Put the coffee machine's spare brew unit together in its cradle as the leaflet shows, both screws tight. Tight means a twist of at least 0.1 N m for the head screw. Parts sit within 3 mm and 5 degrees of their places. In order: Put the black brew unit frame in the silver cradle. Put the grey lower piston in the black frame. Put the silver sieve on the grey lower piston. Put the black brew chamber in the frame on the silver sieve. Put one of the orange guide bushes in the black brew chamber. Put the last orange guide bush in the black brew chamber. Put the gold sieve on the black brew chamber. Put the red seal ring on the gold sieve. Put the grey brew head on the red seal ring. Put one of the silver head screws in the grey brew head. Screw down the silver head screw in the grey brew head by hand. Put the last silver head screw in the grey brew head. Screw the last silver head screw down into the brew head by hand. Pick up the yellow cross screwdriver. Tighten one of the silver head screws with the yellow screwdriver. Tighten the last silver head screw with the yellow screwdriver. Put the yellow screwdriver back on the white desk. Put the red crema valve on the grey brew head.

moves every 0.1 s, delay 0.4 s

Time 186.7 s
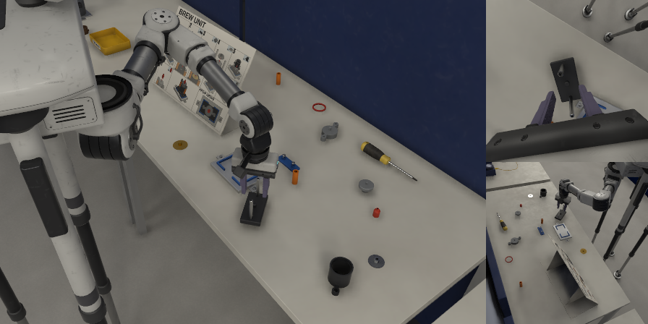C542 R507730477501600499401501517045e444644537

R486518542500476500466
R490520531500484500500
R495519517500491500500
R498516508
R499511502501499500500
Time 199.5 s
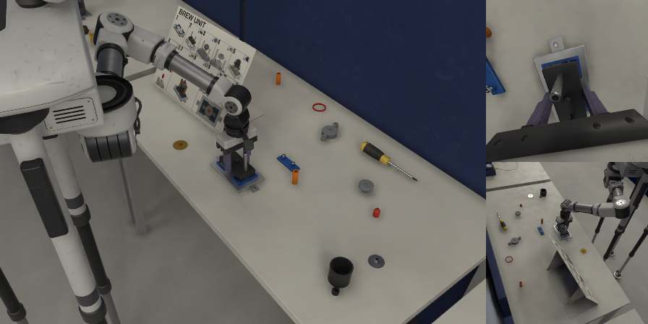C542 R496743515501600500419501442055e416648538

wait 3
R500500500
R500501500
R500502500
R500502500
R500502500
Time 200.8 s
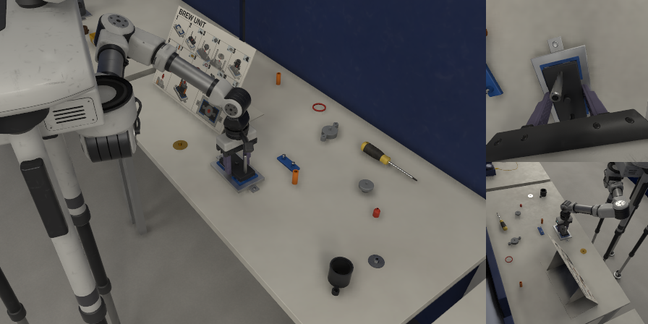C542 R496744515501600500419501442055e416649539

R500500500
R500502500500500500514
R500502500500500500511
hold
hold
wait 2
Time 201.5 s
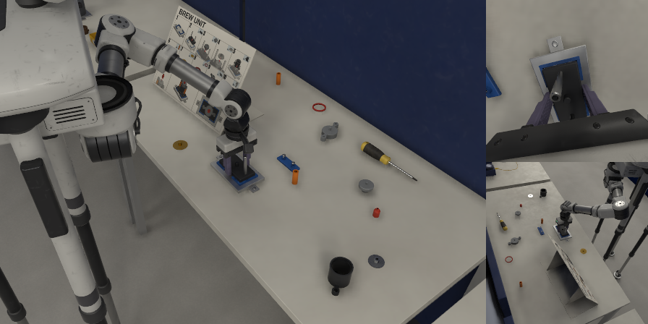C542 R496746515501600500419501442055e416650539

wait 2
R500494500
R500487500
R501481501
R503478502
R511475507
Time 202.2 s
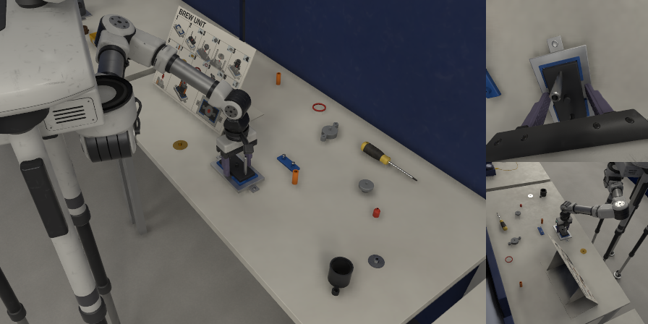C542 R496746515501600500419501442066e416650539

R523474511500500500494
R540480517e530500503
R555489518
R565495509
R568497496
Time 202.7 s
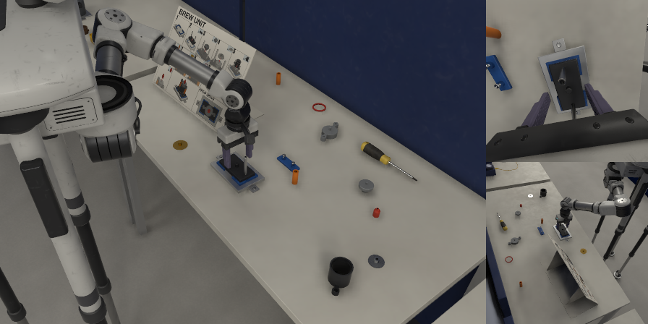C542 R497737516501600500419501442066e416644538

R569496486500500500500
R569496481
R569497478
R568498475
R567498473
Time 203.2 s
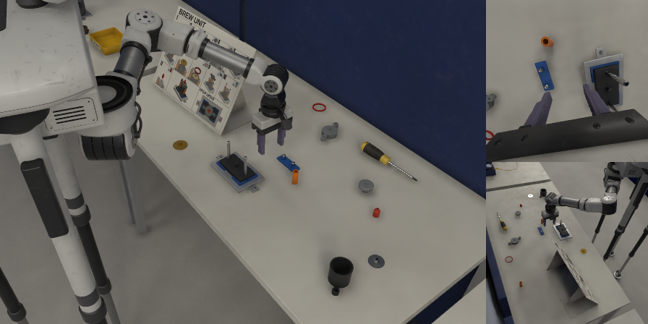C542 R524730521500600500419500442060e439647538

R567499473
R564501474
R559504476
R548508480
R537510485
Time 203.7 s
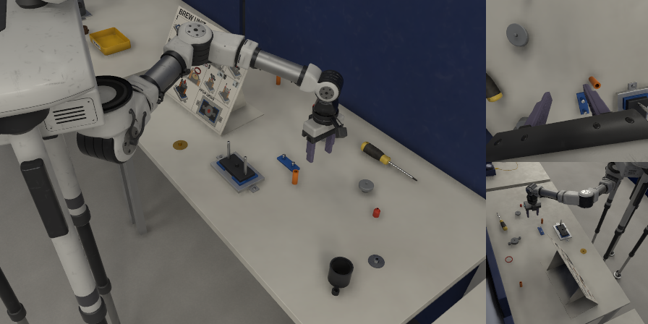C542 R558729509500600499419499441060e471651529

R525513491
R516513495
R507512498
R503509499
R501507500
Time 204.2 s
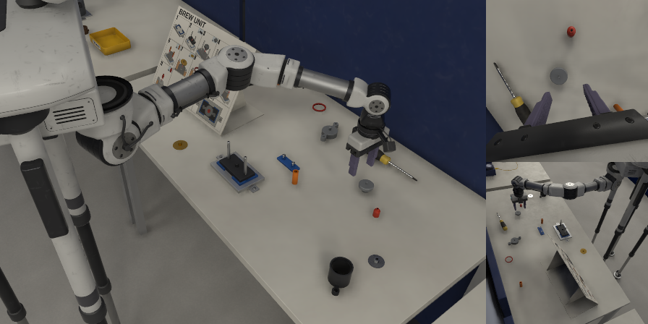C542 R584731498500600499419499441060e496658510

R501505500
R500503500
hold
hold
hold
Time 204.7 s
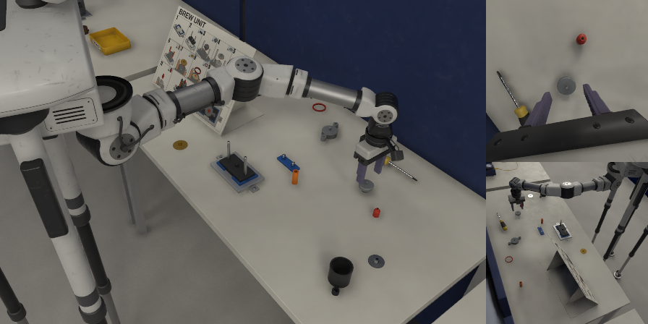C542 R588736497500600500419500441060e500662505

R500508501
R499516503
R498521503
R499519502
R499514500
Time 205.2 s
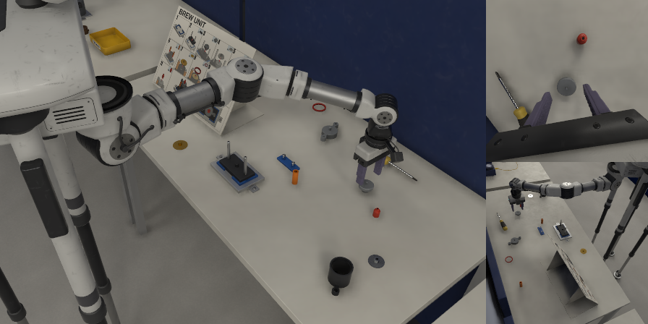C542 R588737497500600500419500441060e500662505

R500509499
R500506500
R500505500
hold
hold
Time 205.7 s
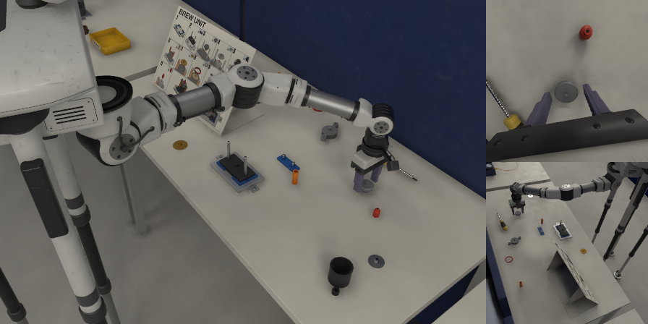C542 R588746497500600500419500441060e500667505

R500500500500500500460
R500500500500500500460
R500500500500500500460
hold
R500500500500500500460
R500500500500500500490
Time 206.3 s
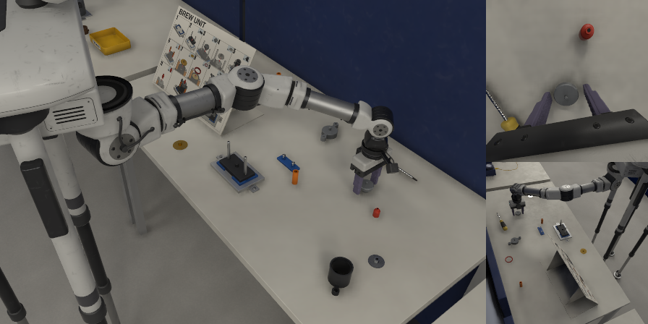C542 R588747497500600500419500441060e500668505

R500500500500500500490
R500500500500500500490
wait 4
R500493500
R499485500
R497476501
R491472502
R478467505
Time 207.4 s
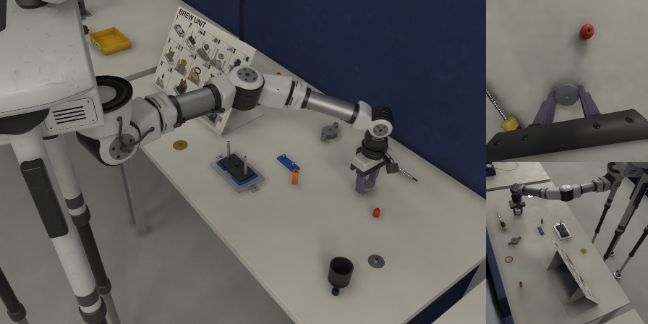C542 R588747497500600500419500441041e500668505

R464465508
R449468511
R438473512
R431482513
R428487514
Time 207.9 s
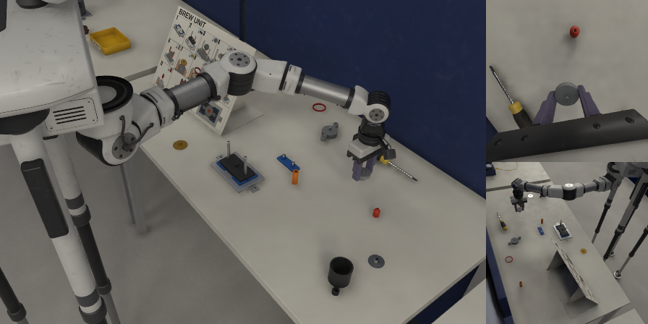C542 R582734499501600500419501442041e496660510

R427490514
R427490514
R427491513
R427493513
R427496513
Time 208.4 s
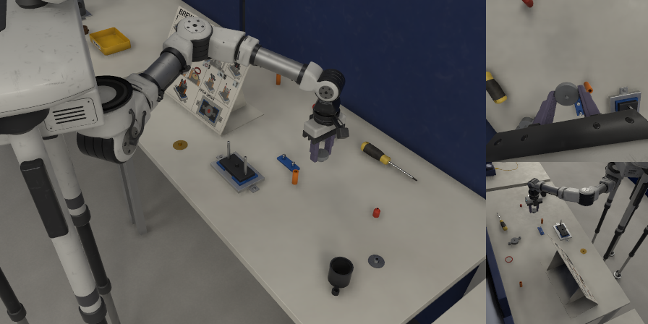C542 R551723505501600500419501442041e469647530

R429502513
R438511511
R449520510
R466525506
R481526503
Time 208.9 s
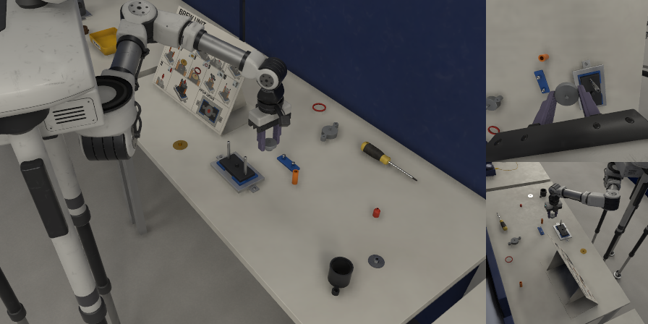C542 R514720512501600500419501441041e434639537

R492522501
R497518500
R500512500
R500509500
R500506500
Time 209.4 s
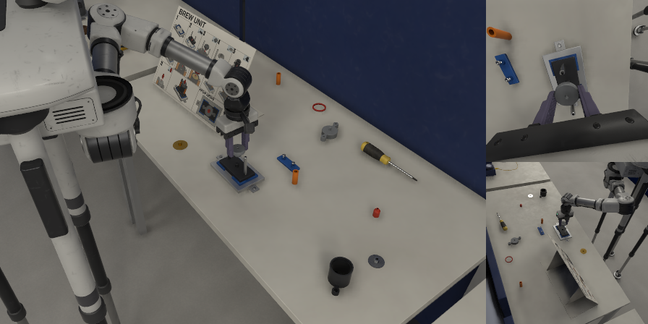C542 R496730516500600500419500442041e413641537

R500504500
R500502500
hold
hold
hold
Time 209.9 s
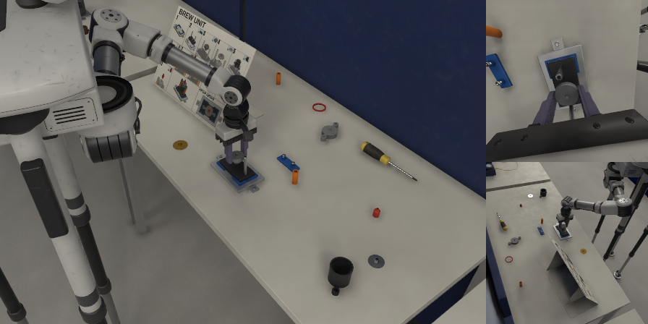C542 R495736516500600500419500442041e413645537

R500502500
R501503500
R501504500
R501503500
R500503500
R500502500
R500503500
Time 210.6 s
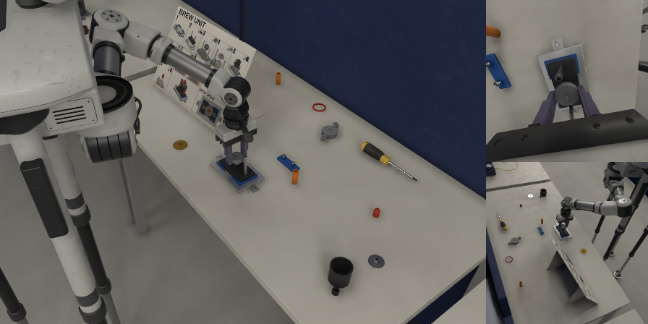C542 R495737516500600500419500442041e414645538

hold
hold
hold
R500503500
R500505500
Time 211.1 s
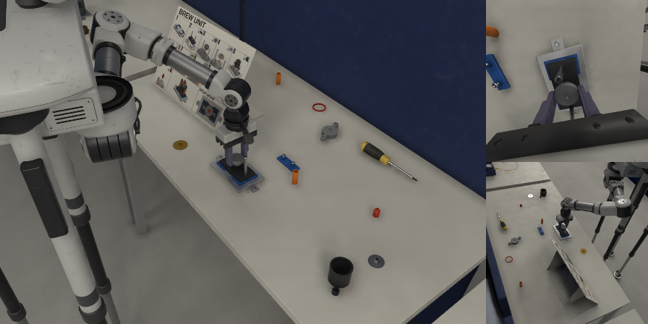C542 R495738516500600500419500441041e414646538

R500506500
R500504500
hold
hold
R500500500500500500514
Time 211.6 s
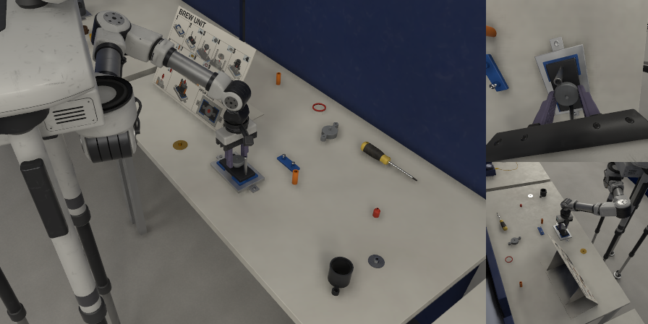C542 R495740516500600500419500442041e414647538

R500500500500500500511
hold
hold
hold
hold
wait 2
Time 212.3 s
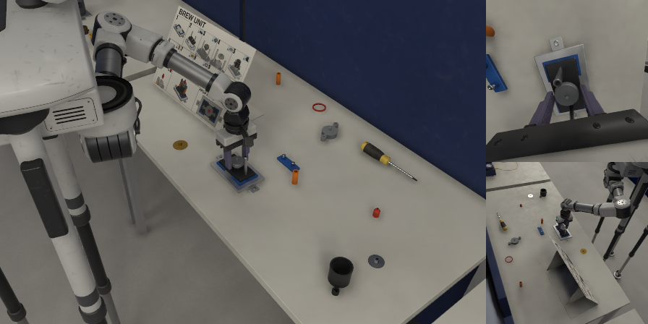C542 R495740516500600500419500442055e415647538

R500495501
R500488501
R500482500
R501478499
R505471496e500486497
R510465491500500500476e504486498
R522462480e521483499
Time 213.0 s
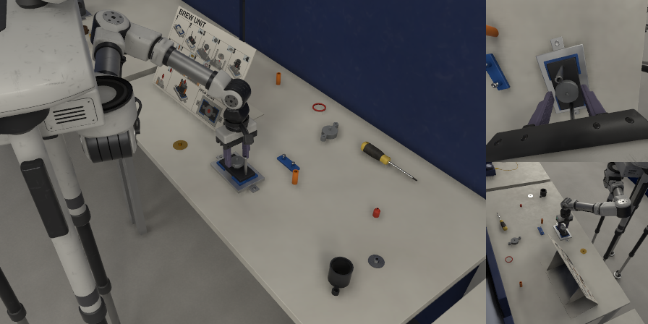C542 R495737516500600500419500441052e414646538

R534465468e538484501
R545477459
R550491454
R552503452
R552508451
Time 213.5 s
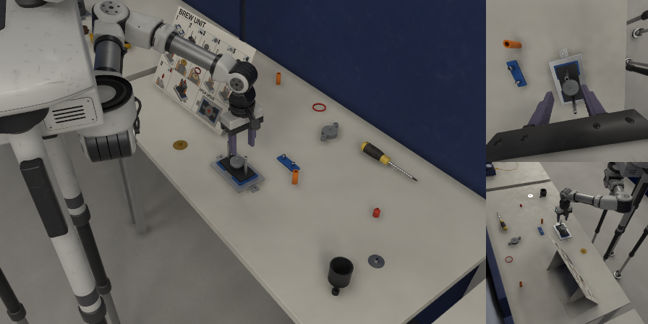C542 R501721510501600500419500441050e416639537

R552510452
R553510453
R553510453
R552510452
R552510452
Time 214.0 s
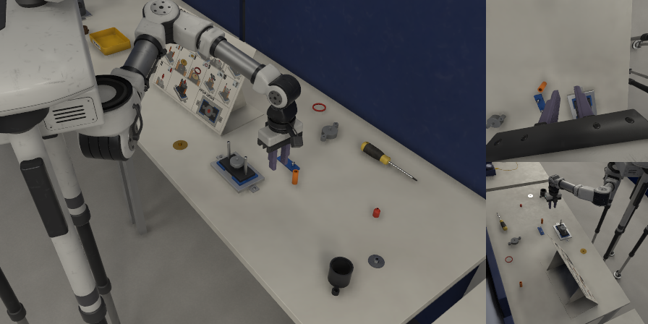C542 R526719487500600500419500441028e449638535

R552511452
R553511452
R554511453
R551512456
R546513461
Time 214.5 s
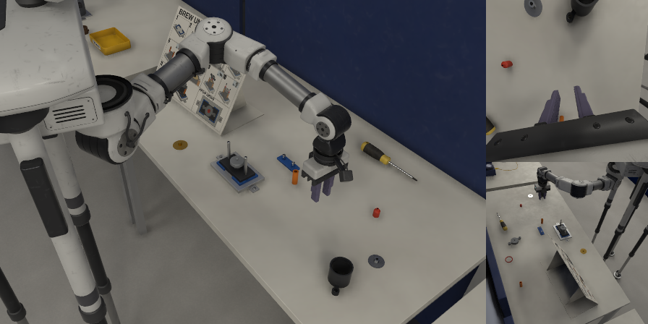C542 R552724463500600500419500441028e482644521

R538514468
R530515475
R520515484
R512514492
R506511498
